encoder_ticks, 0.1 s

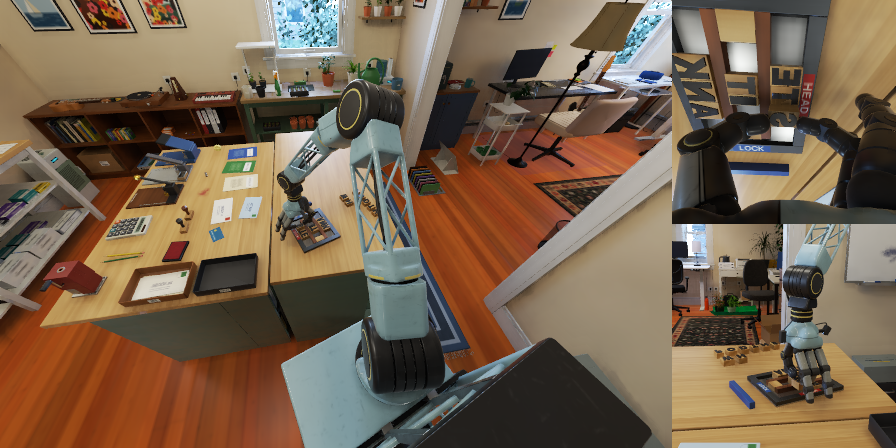R joints 22 47 30 101 -34 41 -67, 740 -6 44, 0 0 -100, -5 100 0, 32, tips 0 -29 158, 30 100 173, 0 26 160, -30 101 173. Torso joints 555. Camera 11 167 846, 60 -31 -74, -45 -89 0
2301,2588,2389,3195,1657,2514,1289,32,0,-29,158,30,100,173,0,26,160,-30,101,173,555

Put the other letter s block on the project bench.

2304,2582,2394,3194,1662,2523,1285,17,0,-26,157,30,100,173,0,21,158,-30,100,174,555
